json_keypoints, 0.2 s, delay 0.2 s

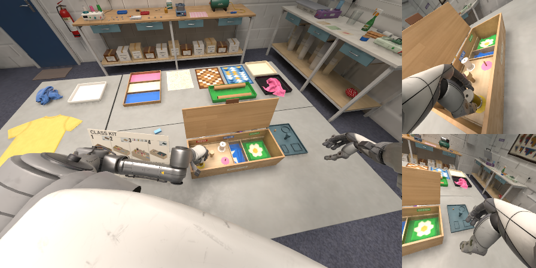R 545 -372 316, 4 26 -97, 98 -17 0, 49, tips 13 18 134, 25 83 135, 7 84 135, -11 84 131. L 410 130 113, 0 0 -100, -94 34 0, 29, tips 15 -28 134, 25 -71 135, 6 -73 135, -11 -67 131. Base. Head 20 54. Camera 122 24 801, 54 20 -82, 34 -94 0
{"right": {"points": [540.1, -402.8, 431.5, 511.4, -366.2, 315.6, 579.4, -378.1, 315.6], "thumb": [13.3, 18.3, 134.0], "index": [24.7, 83.3, 135.1], "middle": [6.7, 83.8, 135.2], "ring": [-11.3, 84.0, 131.3]}, "left": {"points": [410.2, 129.4, 232.7, 387.4, 138.2, 112.7, 433.0, 121.5, 112.7], "thumb": [14.8, -27.6, 134.3], "index": [25.3, -71.4, 135.5], "middle": [6.2, -73.5, 135.1], "ring": [-11.2, -66.8, 131.1]}, "base": [0.0, 0.0, 0.000], "head": [0.351, 0.951]}

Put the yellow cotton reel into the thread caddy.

{"right": {"points": [540.1, -402.7, 431.4, 511.6, -366.1, 315.5, 579.3, -377.9, 315.5], "thumb": [13.7, 18.1, 134.0], "middle": [6.6, 83.6, 135.2], "ring": [-11.3, 84.1, 131.3]}, "left": {"points": [409.8, 129.3, 219.2, 394.2, 135.3, 99.2, 425.3, 124.0, 99.2], "thumb": [12.9, -37.7, 132.0], "index": [25.1, -67.4, 134.5], "middle": [6.2, -68.2, 133.7], "ring": [-11.2, -67.6, 131.1]}, "base": [-0.1, 0.0, 0.000]}
